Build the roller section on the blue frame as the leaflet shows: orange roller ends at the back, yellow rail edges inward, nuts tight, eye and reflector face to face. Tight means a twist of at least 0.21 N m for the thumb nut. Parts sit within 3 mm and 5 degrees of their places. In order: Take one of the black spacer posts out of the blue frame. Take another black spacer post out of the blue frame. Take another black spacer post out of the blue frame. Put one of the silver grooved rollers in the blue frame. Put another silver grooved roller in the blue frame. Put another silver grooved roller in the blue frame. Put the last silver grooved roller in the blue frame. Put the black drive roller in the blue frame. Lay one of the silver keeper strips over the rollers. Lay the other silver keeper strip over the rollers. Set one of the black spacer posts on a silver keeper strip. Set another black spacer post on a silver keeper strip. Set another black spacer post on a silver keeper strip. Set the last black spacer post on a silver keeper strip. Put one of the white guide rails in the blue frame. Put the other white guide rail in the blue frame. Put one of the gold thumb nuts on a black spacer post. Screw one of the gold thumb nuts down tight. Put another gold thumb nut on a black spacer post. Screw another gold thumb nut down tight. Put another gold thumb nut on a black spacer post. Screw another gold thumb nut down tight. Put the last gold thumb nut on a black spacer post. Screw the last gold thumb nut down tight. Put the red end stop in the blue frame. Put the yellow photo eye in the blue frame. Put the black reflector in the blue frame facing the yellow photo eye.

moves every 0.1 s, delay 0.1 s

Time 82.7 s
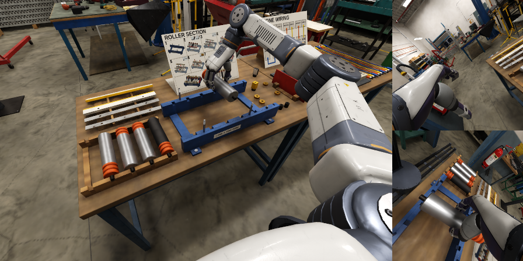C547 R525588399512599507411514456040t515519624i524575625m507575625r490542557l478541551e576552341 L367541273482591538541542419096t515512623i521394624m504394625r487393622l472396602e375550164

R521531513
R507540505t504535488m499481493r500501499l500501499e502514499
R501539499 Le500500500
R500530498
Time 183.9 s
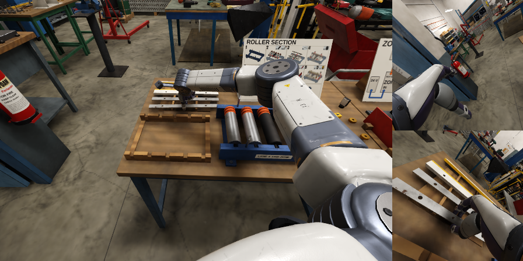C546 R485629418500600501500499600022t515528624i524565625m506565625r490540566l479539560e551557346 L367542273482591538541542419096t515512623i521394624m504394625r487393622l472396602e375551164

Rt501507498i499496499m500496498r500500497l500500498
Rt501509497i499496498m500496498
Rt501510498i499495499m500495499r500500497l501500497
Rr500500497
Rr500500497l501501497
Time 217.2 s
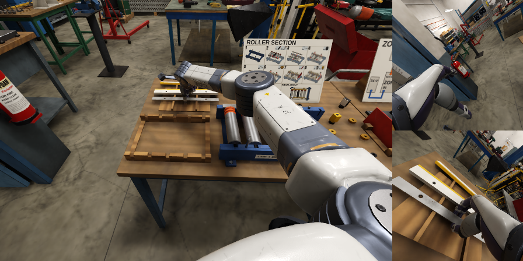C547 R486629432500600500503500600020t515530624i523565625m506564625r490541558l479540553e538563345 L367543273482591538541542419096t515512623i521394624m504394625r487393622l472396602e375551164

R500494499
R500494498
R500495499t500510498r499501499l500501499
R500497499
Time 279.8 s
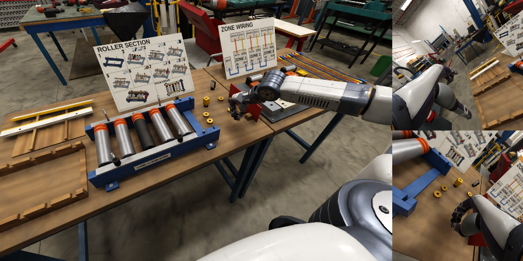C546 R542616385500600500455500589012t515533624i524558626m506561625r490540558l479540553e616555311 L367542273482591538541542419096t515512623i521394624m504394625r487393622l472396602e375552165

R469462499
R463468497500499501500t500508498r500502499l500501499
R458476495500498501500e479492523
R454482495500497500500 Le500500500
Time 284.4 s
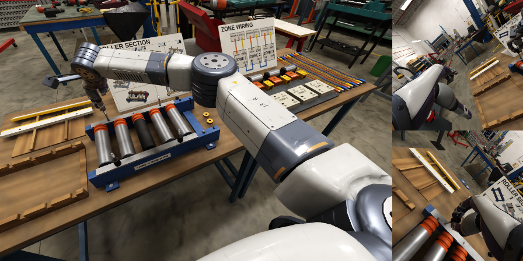C546 R411597375500600500434500575011t515533625i524558625m506561625r490543556l478542551e509549337 L367542273482591538541542419096t515512623i521394624m504394625r487393622l472396602e375552165

R500503500
hold
R500502500
hold
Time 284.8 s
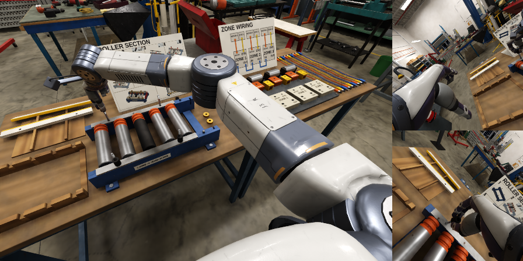C546 R411598375500600500434500575011t515533625i524558625m506561625r490543556l478542551e509550337 L367542273482591538541542419096t515512623i521394624m504394625r487393622l472396602e375552165

R500501500
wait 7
R500501500
R500502500
R500504500
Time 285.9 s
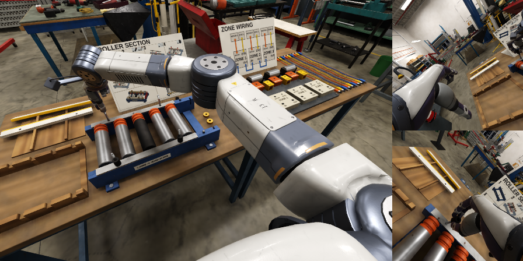C546 R411598375500600500434500575011t515533625i524558625m506561625r490543556l478542551e509550337 L367542273482591538541542419096t515512623i521394624m504394625r487393622l472396602e375552165

R501506500
R501507499
R500508499
R500509499
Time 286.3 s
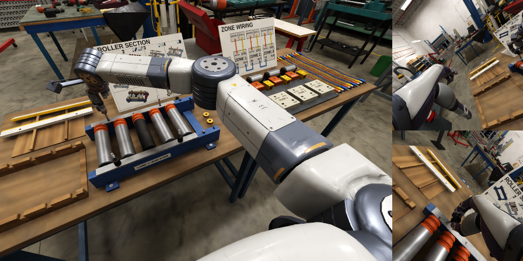C546 R412600375500600500434500575011t515533625i524558625m506561625r490543556l478542551e509551337 L367542273482591538541542419096t515512623i521394624m504394625r487393622l472396602e375552165

R500511499
R500512500
R500513499
R500512500
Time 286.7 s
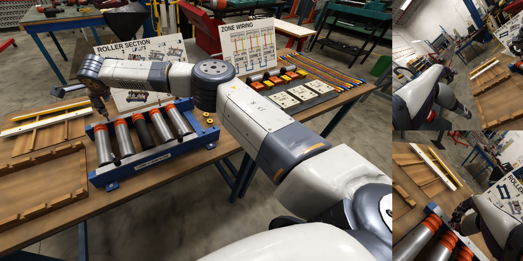C547 R411604375500600500434500575011t515533625i524558625m506561626r490543556l478542551e509553337 L367542273482591538541542419096t515512623i521394624m504394625r487393622l472396602e375552165

R500510500
R500508500
R500506500
R500505500
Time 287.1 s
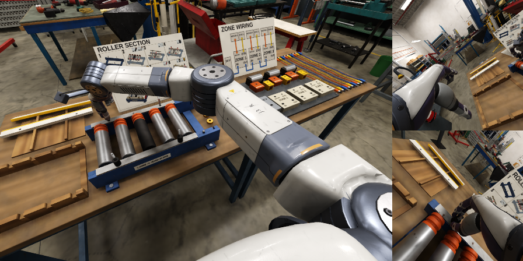C546 R411609375500600500434500575011t515533625i524558625m506561626r490543556l478542551e509556337 L367542273482591538541542419096t515512623i521394624m504394625r487393622l472396602e375552165

R500504500
hold
hold
hold
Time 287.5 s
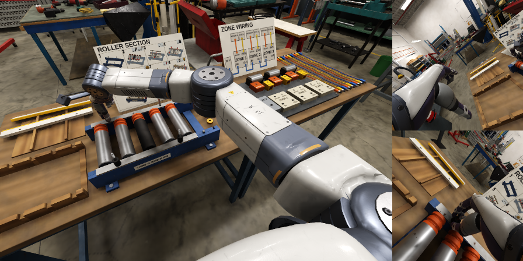C547 R411610375500600500434500575011t515533625i524558625m506561626r490543556l478542551e509557337 L367542273482591538541542419096t515512623i521394624m504394625r487393622l472396602e375552165

Rt500506498i499497499m500497498
Rt500499500i500499500m500499500
Rt500498500i500502500m500502500
Rt500496500i500504500m500504500
Rt500491500i501512500m500510500r500499502l500499501
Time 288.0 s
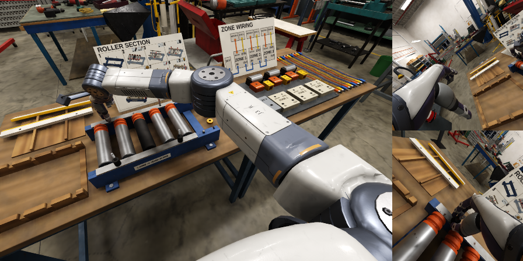C547 R411610375500600500434500575014t515531625i524559626m506562626r490543556l478542551e509557337 L367542273482591538541542419096t515512623i521394624m504394625r487393622l472396602e375552165

Ri500511500m500509500r500499504l500499504
Rt500495500i499507500m500504500l500499503
Rr500499506l501499505
Rr500499505l500500503
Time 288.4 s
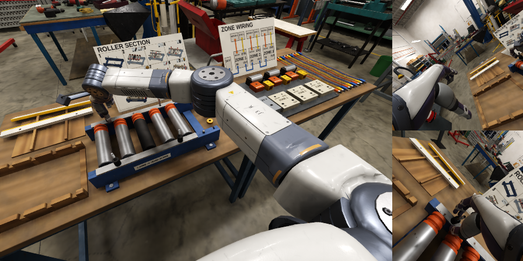C546 R411610375500600500434500575032t515524625i525570626m506571626r490542559l478541553e509557337 L367542273482591538541542419096t515512623i521394624m504394625r487393622l472396602e375552165

Rr500499505l500500503
Rr500500502l500500502
Rr500500502l501499502
Rr500500501l501499502
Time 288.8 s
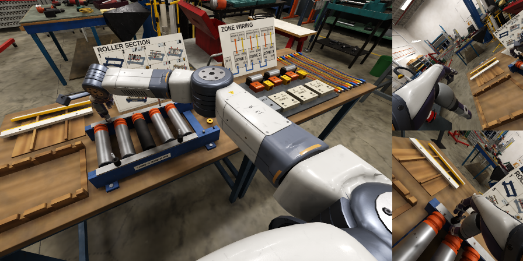C546 R411610375500600500434500575032t515523625i523570626m506570625r490540566l479539559e509557337 L367542273482591538541542419096t515512623i521394624m504394625r487393622l472396602e375552165

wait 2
R500495500
R500489500
R500482499
R501477498
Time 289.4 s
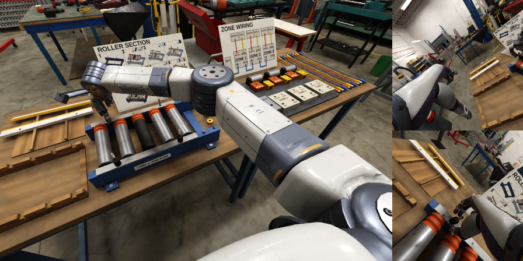C547 R411607375500600500434500575032t515523625i523570626m506570625r490540566l479539560e509556337 L367542273482591538541542419096t515512623i521394624m504394625r487393622l472396602e375552165

R501470499
R503466502
R513472511500503500500e510483504
R526482521499505500500
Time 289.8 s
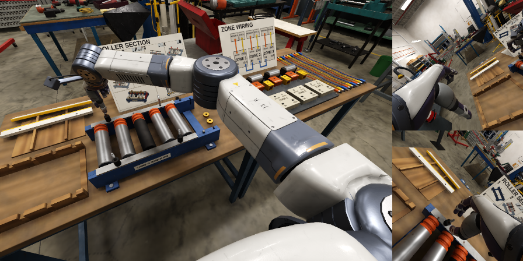C546 R412596375500600500434500575032t515523625i523570626m506570625r490540566l479539560e510551337 L367542273482591538541542419096t515512623i521394624m504394625r487393622l472396602e375552165

R536492531499507500500
R539498534500507500500
R541502537500508500500
R542502539500508500500e526499508
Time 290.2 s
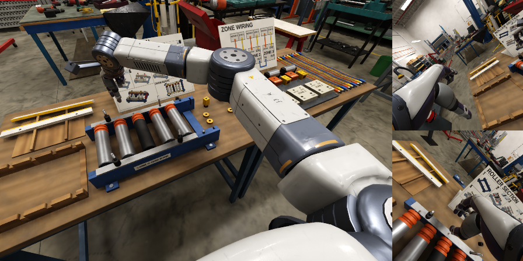C547 R424593385500600500440500580032t515523625i523570626m506570625r490540566l479539560e519548341 L367542273482591538541542419096t515512623i521394624m504394625r487393622l472396602e375552165

R542502539500508499500 Le499500501
R542502539500508500500
R542502537500507500500
R545504537500508500500
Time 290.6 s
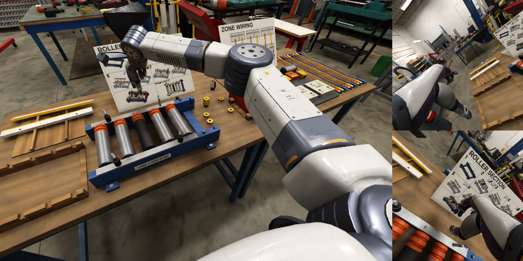C546 R443594402500600500450500587032t515523625i523570626m506570625r490540566l479539560e529547344 L367542273482591538541542419096t515512623i521394624m504394625r487393622l472396602e375552165

R543501537500508500500
R543501537500508500500
R542504537500508500500
R541508536500507500500
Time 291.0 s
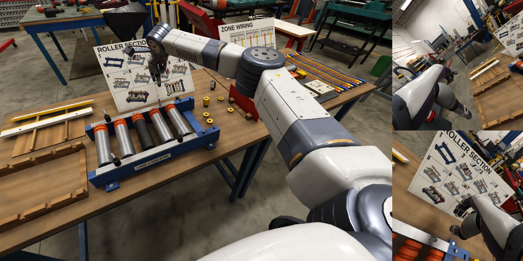C547 R458594415500600499459500591032t515523625i523570626m506570625r490540566l479539560e537549345 L367542273482591538541542419096t515512623i521394624m504394625r487393622l472396602e375552165

R536518534500506500500
R531528531501505499500
R519536523501504499500
R509540515
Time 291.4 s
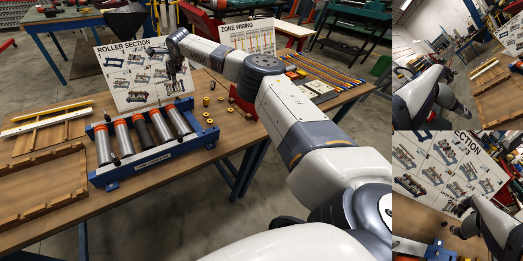C546 R473601428500600499467501594032t515523625i523570626m506570625r490540566l479539560e538553346 L367542273482591538541542419096t515512623i521394624m504394625r487393622l472396602e375552165

R501538508
R498534504
R499528502
R500524501
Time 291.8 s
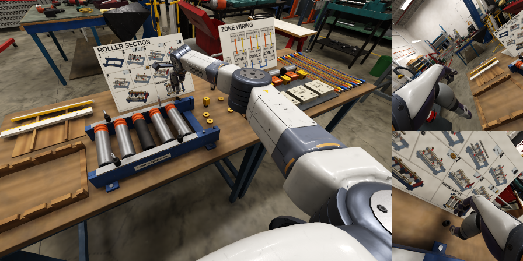C546 R475617433500600500468500595032t515523625i523570626m506570625r490540566l479539560e533561344 L367542273482591538541542419096t515512623i521394624m504394625r487393622l472396602e375552165

R501518502
R499513502
R499506501
hold
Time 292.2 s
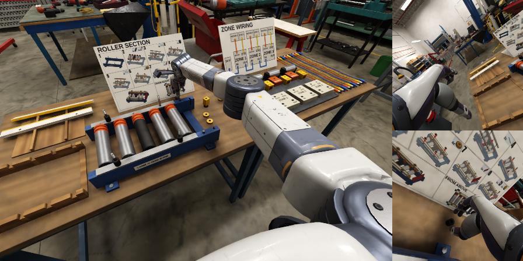C547 R475624434500600500468500595032t515523625i523570626m506570625r490540566l479539560e530565343 L367542273482591538541542419096t515512623i521394624m504394625r487393622l472396602e375552165

hold
hold
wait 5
R500502500
R500504500
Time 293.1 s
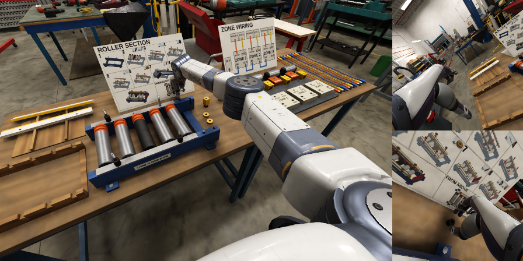C546 R475624434500600500468500595032t515523625i523570626m506570625r490540566l479539560e530566343 L367542273482591538541542419096t515512623i521394624m504394625r487393622l472396602e375552165

R500507499
R501509499
R501510499
R501510500500500501500
